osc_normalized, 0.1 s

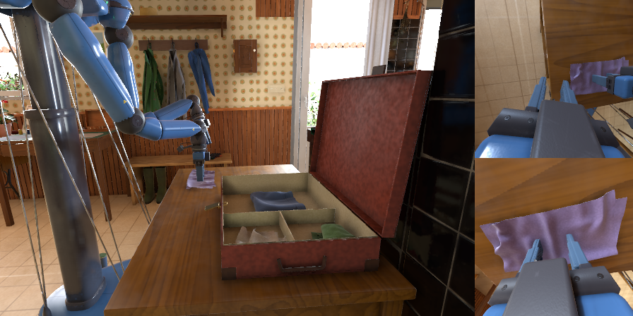R 395 140 14, 0 0 -100, -1 -100 0, 50. L 421 346 135, 30 -19 -94, -26 -96 11, 31. Base. Camera 505 -1019 388, 5 97 -24, 100 -6 -2

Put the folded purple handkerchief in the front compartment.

[0.001, 0.001, -0.018, 0.000, 0.000, 0.000, -0.06, 0.000, 0.000, 0.000, 0.000, 0.000, 0.000, 0.33, 0.000, 0.000, 0.000]
